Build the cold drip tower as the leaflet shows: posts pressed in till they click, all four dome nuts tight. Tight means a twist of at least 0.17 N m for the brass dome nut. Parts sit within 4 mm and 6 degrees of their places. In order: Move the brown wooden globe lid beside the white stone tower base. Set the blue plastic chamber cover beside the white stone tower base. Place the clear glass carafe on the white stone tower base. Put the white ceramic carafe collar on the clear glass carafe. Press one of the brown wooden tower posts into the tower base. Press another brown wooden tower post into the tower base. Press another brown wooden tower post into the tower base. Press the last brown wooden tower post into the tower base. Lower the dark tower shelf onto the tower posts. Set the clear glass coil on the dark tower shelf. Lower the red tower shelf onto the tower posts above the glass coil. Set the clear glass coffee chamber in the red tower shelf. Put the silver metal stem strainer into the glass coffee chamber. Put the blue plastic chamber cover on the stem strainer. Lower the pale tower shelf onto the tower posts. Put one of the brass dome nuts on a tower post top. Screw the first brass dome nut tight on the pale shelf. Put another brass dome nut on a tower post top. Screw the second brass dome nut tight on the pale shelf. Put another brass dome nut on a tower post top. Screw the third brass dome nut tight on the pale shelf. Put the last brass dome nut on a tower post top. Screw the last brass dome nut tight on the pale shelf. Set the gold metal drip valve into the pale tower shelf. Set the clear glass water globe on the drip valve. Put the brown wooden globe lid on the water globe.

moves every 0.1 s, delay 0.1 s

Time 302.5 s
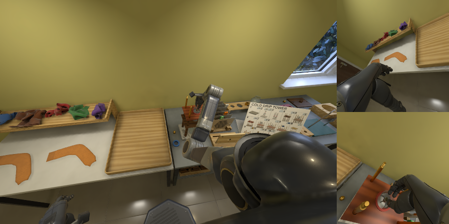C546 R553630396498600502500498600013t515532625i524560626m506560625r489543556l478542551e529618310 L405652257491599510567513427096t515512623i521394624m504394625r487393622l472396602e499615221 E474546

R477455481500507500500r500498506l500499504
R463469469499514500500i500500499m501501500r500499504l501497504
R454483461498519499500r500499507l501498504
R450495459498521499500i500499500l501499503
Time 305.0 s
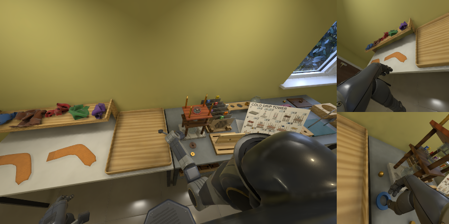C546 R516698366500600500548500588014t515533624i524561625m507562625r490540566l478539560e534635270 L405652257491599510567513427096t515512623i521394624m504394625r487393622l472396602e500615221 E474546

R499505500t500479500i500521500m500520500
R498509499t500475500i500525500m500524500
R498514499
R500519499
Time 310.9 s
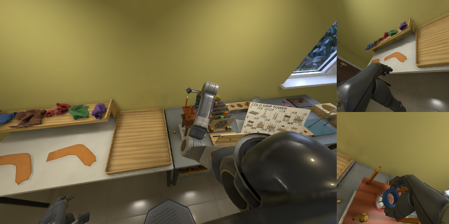C546 R553632396500600500515500599050t515515624i524578625m506580625r490542556l478542551e527619308 L405652257491599510567513427096t515512623i521394624m504394625r487393622l472396602e500615220 E474546

hold
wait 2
R499499499
hold
hold
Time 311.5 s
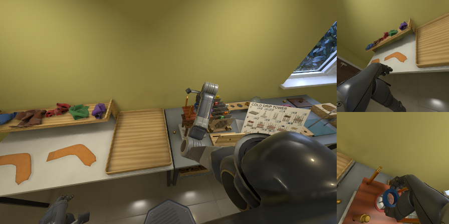C546 R552632397501600500515500599050t515515624i524578625m506580625r490542556l478542551e527619308 L405652257491599510567513427096t515512623i521394624m504394625r487393622l472396602e500615221 E474546

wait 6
R499504498500500501500
R498509498500500502500
R499508498
R500505498
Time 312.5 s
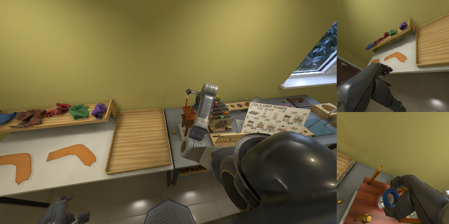C546 R552635397499600500515500599050t515515624i524578625m506580625r490542556l478542551e527620306 L405652257491599510567513427096t515512623i521394624m504394625r487393622l472396602e500615221 E474546

R500505498
R500506499
R500505499
R500504498
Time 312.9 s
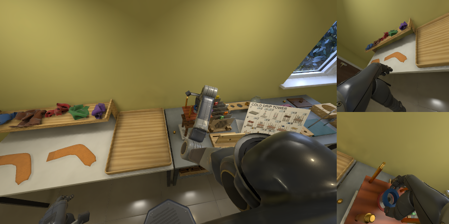C546 R552638397499600500515500599050t515515624i524578625m506580625r490542556l478542551e528621305 L405652257491599510567513427096t515512623i521394624m504394625r487393622l472396602e500615221 E474546

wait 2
Rt501514498i500493499m499493499r500501500
Rt500505500i500498500m500498500
Rt500499500i500501500m500501500r500499500
Rt500498500i500502500m500502500r500499500
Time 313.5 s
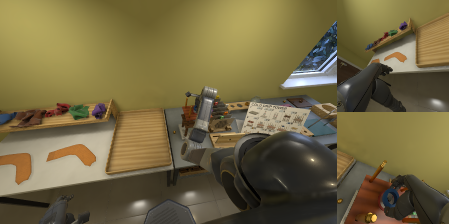C546 R552639396499600500515500599053t515513624i524580626m506582625r490542556l478542551e528621305 L405652257491599510567513427096t515512623i521394624m504394625r487393622l472396602e500615221 E474546

Rt500497500i500503500m500503500
Rt500496500i500504500m500504500
Rt500491500i500510500m500509500r500500503l500499504
Rm500506500r500499503l500499503
Rm500504500r500499507l501498505
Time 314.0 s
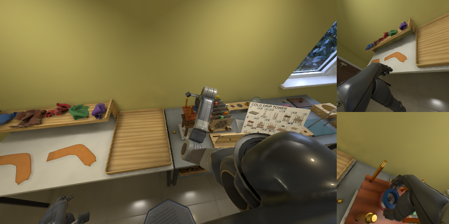C546 R552639396499600500515500599070t515505625i524589626m506590625r490541559l478541553e528621305 L405652257491599510567513427096t515512623i521394624m504394625r487393622l472396602e500615221 E474546

Rl500500503
Rl500501503
Rr500500502l500500502
Rr500500502l501499503
R499498499r500500502
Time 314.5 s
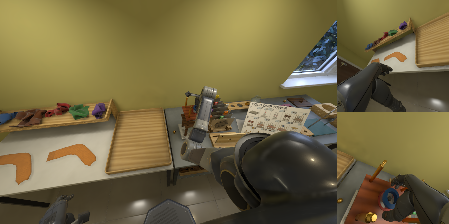C546 R552639396499600500515500599073t515503624i524590626m506590625r490540565l478540558e528621305 L405652257491599510567513427096t515512623i521394624m504394625r487393622l472396602e500615221 E474546

hold
hold
R500496499
R500483499
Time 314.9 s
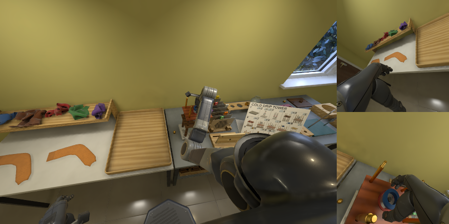C546 R552638397499600500515500599073t515503624i524590626m506590625r490540566l479539559e528621305 L405652257491599510567513427096t515512623i521394624m504394625r487393622l472396602e500615221 E474546

R500468498
R502453497e495481521
R508447495
R525457486500498499500
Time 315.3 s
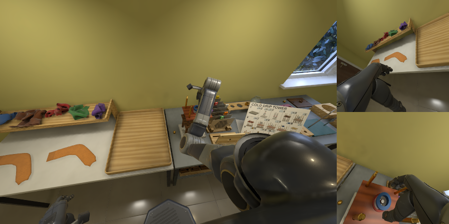C546 R554620396499600500515500599073t515503624i524590626m506590625r490540566l479539559e527614313 L405652257491599510567513427096t515512623i521394624m504394625r487393622l472396602e500615221 E474546

R543474477500496497500
R552491473500496496500
R554505472500495496500
R552519473499495496500
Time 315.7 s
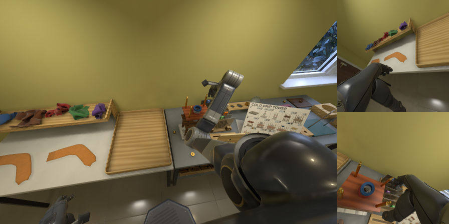C546 R575615385504600501509499600073t515503624i524590626m506590625r490540566l479539559e536614316 L405652257491599510567513427096t515512623i521394624m504394625r487393622l472396602e500615221 E474546

R548530475500496495500
R542538477500496495500
R538544479500495496500
R536548481500495496500
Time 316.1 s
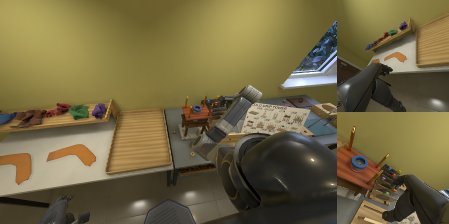C546 R595631376511599501501499600073t515503624i524590626m506590625r490540566l479539559e543621308 L405652257491599510567513427096t515512623i521394624m504394625r487393622l472396602e499615221 E474546

R534550482500496495500
R532550482501496495500
R530548483501496495500e505509485
R524544486500496496500
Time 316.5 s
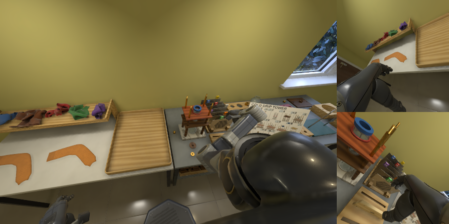C546 R610654369518598502495499600073t515503624i524590626m506590625r490540566l479539559e547626299 L405652257491599510567513427096t515512623i521394624m504394625r487393622l472396602e499615221 E474546

R517539489
R510531493501499498500
R504523496
R500512498
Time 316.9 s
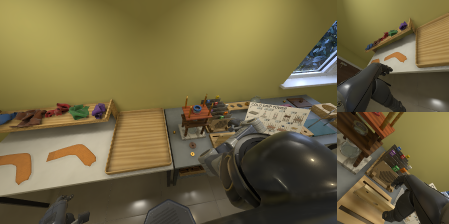C546 R615669366520598503492499600073t515503624i524590626m506590625r490540566l479539559e548628296 L405652257491599510567513427096t515512623i521394624m504394625r487393622l472396602e499615221 E474546

R499503499500500500500
hold
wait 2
Rt500499500i499502500m500501500r500500501
Rt500494500i498507500m500505500r500497512l501498505
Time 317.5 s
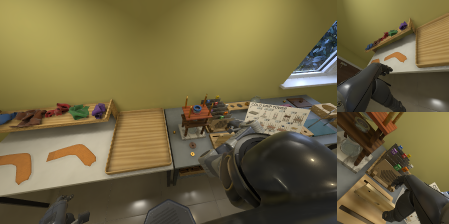C546 R615670366520598502492499600073t515503624i524591626m506591625r490540566l479539559e548628296 L405652257491599510567513427096t515512623i521394624m504394625r487393622l472396602e499615221 E474546

Rt500489499i498509500m499510500r498512541l501500525
Rt500487499i498512499m498513500r496544553l497523545
Rm498511500r497561540l491558538
Rr499548514l493558517
